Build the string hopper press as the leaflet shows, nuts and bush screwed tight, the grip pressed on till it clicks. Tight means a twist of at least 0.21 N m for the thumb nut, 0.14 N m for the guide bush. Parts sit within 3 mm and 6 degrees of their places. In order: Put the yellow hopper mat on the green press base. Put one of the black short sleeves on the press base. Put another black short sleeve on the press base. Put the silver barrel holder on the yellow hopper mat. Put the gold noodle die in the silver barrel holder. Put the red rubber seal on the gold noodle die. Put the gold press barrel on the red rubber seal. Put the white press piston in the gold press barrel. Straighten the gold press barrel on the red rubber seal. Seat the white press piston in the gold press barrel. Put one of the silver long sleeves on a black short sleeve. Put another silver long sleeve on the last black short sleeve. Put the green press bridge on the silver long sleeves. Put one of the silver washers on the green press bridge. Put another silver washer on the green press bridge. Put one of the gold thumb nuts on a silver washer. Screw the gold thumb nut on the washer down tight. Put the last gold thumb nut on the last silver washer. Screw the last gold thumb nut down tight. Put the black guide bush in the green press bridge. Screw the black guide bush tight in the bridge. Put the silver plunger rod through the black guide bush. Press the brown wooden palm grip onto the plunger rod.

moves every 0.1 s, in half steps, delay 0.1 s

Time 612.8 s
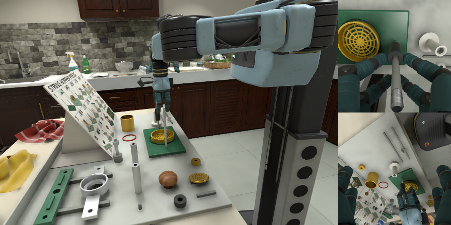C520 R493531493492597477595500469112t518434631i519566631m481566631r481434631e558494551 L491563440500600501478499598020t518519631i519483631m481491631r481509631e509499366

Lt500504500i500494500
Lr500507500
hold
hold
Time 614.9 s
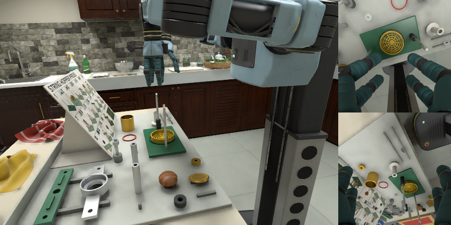C520 R493531493492597477595500470112t518434631i519566631m481566631r481434631e558494551 L487531421500600502513498599034t518525631i519475631m481475631r481525631e511486350

L487498416498542499500
L487498416499542498500
L487500418499542498500
L487502418500544500500
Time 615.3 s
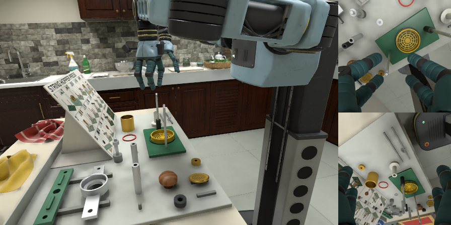C520 R493531493492597477595500469112t518434631i519566631m481566631r481434631e558494551 L484531406501600501541499591034t518525631i519475631m481475631r481525631e516488337

L487504418498544501500
L487504416498544501500
L487504416498542501500
L487504416500542500500
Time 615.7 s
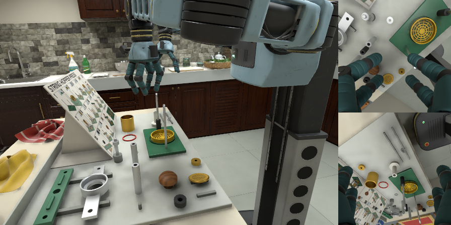C520 R493531493492597477595500469112t518434631i519566631m481566631r481434631e558494551 L481532392501600500563499578034t518525631i519475631m481475631r481525631e521490327

L487504416500542500500
L485504419500544500500
L485502419498544501500
L484500419498544501500
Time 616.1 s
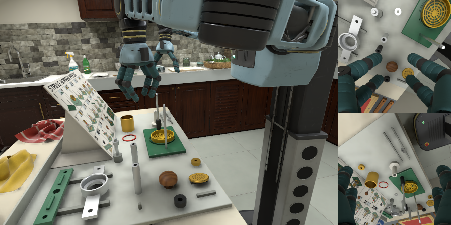C520 R493531493492597477595500469112t518434631i519566631m481566631r481434631e558494551 L479532380501600501578499562034t518525631i519475631m481475631r481525631e525491321

L484502419498542501500
L486506421500542500500
L489520430500538500500
L494542448500532500500
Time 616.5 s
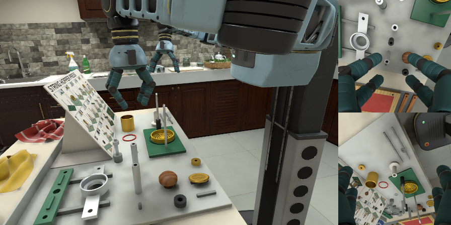C520 R493531493492597477595500469112t518434631i519566631m481566631r481434631e558494551 L476533367501600500591499541034t518525631i519475631m481475631r481525631e531492315

L497570466498524501500
L499594482498518501500e510526491
L502604493500514500500
L504600499500510500500
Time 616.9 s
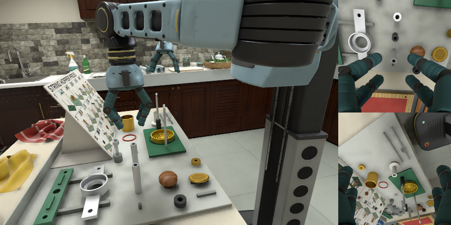C520 R493531492492597477595500469112t518434631i519566631m481566631r481434631e558494551 L475545361501600499596499527034t518525631i519475631m481475631r481525631e534496313

L506584498501508502500
L506562498
L504540499
hold
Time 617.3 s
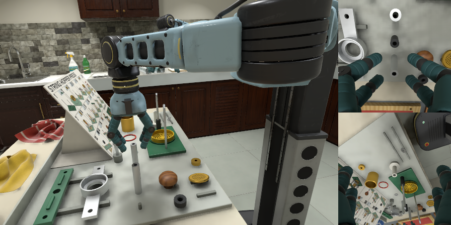C520 R493531492492597477595500469112t518434631i519566631m481566631r481434631e558494551 L475560361501600500597499523034t518525631i519475631m481475631r481525631e535501312

L502508501500502500500
hold
hold
L502498499
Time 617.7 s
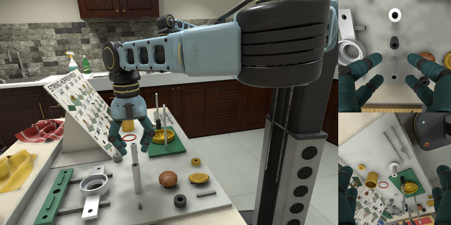C520 R493531492492597477595500469112t518434631i519566631m481566631r481434631e558494551 L475561361501600500598499522034t518525631i519475631m481475631r481525631e535501312

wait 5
L500512500
L500528500
L502550501
L504564501
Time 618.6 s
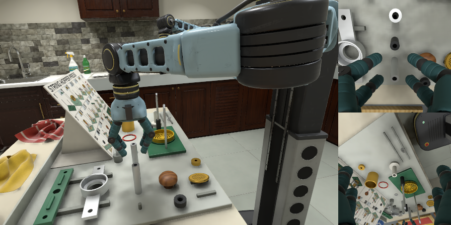C520 R493531492492597477595500469112t518434631i519566631m481566631r481434631e558494551 L475563362501600500598499522034t518525631i519475631m481475631r481525631e534503313

L504568499
L502560499
L502548499
L502534499
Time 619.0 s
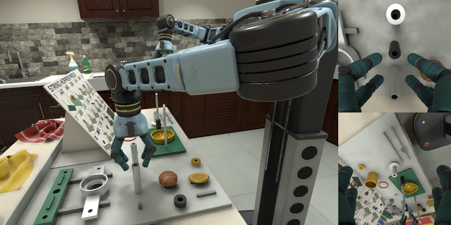C520 R493531492492597477595500469112t518434631i519566631m481566631r481434631e558494551 L475573362502600499598499522034t518525631i519475631m481475631r481525631e534506313

L501520498
hold
L502502499
hold
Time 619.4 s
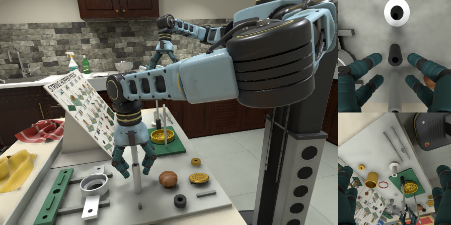C520 R493531492492597477595500469112t518434631i519566631m481566631r481434631e558494551 L475578362501600500598499522034t518525631i519475631m481475631r481525631e534507314

hold
Lt500489500i500511500m500511500r500489500
Lt500497499i500504499m500504499r500495499
Lt500497500i500503500m500503500r500496500
Lt500495500i500505500m500505500r500495500
